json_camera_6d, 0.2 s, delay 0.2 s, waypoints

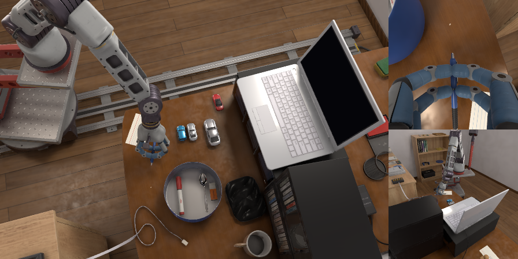R -149 88 1257, -4 71 70, -99 -10 4, 0, tips 18 -7 130, 18 5 130, -18 11 132, -18 -9 131. Base. Camera 1254, 0 -36 -93
{"arm": {"position": [-0.149, 0.088, 1.257], "rotation": [-0.099, 0.693, -0.714, -0.994, -0.099, 0.042], "gripper": 0.000, "thumb": [0.018, -0.007, 0.130], "index": [0.018, 0.005, 0.130], "middle": [-0.018, 0.011, 0.132], "ring": [-0.018, -0.009, 0.131]}, "base": [0.000, 0.000, 0.000]}

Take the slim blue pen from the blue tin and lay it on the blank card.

{"arm": {"position": [-0.149, 0.088, 1.257], "rotation": [-0.098, 0.693, -0.715, -0.994, -0.099, 0.040], "gripper": 0.001, "thumb": [0.018, -0.004, 0.128], "index": [0.018, -0.001, 0.127], "middle": [-0.018, 0.002, 0.128], "ring": [-0.018, -0.001, 0.127]}, "base": [0.000, 0.000, 0.000]}
